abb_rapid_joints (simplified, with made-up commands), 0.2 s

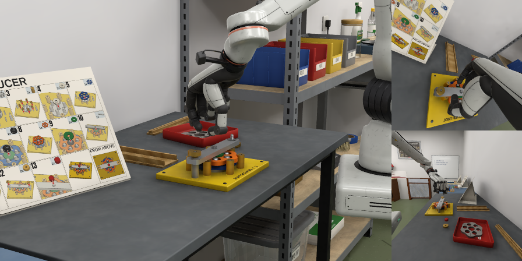R joints -39 1 118 -62 74 83, 501 194 116, 0 1 -100, 72 -70 -1, 23, tips 24 35 155, 24 96 157, 9 62 105, -14 57 93, -30 56 84. Torso joints 450. Base. Camera 159 1693 501, 23 -94 -24, -97 -24 0
MoveAbsJ [-39.0,1.4,117.6,-62.2,74.1,83.0], v10, fine, tool0;
g_MoveTo 22.6;
Set_thumb [23.6,35.1,154.9];
Set_index [23.8,96.3,156.8];
Set_middle [9.2,61.7,104.9];
Set_ring [-13.9,56.8,93.4];
Set_little [-30.5,55.6,84.4];
Set_torso [449.7];
Set_base [0.0,0.0,0.0];

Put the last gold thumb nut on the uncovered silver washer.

MoveAbsJ [-34.3,-1.8,121.2,-62.9,74.8,83.6], v300, fine, tool0;
g_MoveTo 21.3;
Set_thumb [24.2,36.7,155.0];
Set_index [23.6,96.1,156.8];
Set_middle [9.1,61.7,105.0];
Set_ring [-13.9,56.5,92.6];
Set_little [-29.9,55.3,83.9];
Set_base [0.0,-0.1,0.0];
